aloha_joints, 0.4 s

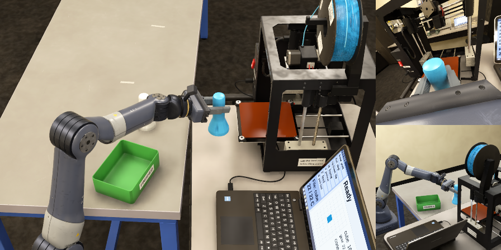R joints 36 28 79 -89 32 -81, 503 -471 202, 33 -91 -26, -94 -35 0, 38. Torso joints 432. Camera -753 -400 1260, 74 3 -67, 1 -100 -3
[0.631, 0.486, 1.385, -1.562, 0.565, -1.412, 0.34, 0.432]

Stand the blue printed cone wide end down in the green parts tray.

[0.488, 0.343, 1.598, -1.601, 0.703, -1.302, 0.27, 0.432]
